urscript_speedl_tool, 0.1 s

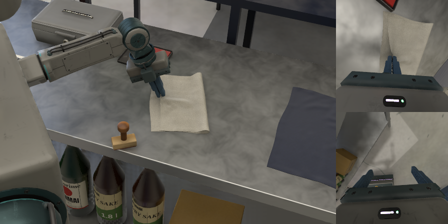R 463 990 515, 0 100 0, 42 0 -91, 110. L 4 948 1089, 35 94 1, 94 -35 1, 2. Camera 975, 2 69 73, 100 -3 0

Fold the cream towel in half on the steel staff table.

speedl(in_tool([0.000, 0.000, 0.000, 0.00, 0.00, 0.00]), a=5) # right
rq_move(0) # right
speedl(in_tool([-0.003, -0.038, -0.004, -0.04, -0.08, 0.36]), a=5) # left
rq_move(248) # left
